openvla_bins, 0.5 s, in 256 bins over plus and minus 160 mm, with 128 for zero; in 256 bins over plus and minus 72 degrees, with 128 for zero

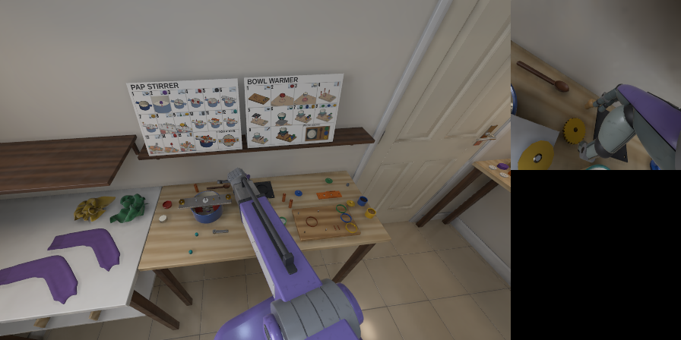R -82 98 1069, 3 73 69, 7 -69 72, 68, tips 15 6 122, 24 89 123, 6 89 123, -9 31 78, -18 32 70. Base. Camera 892, 0 -73 -69

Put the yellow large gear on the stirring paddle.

127 150 149 128 128 128 186 128 128 128 128 128 128 128 128 128 128 128 128 128 128 128 128 128 128
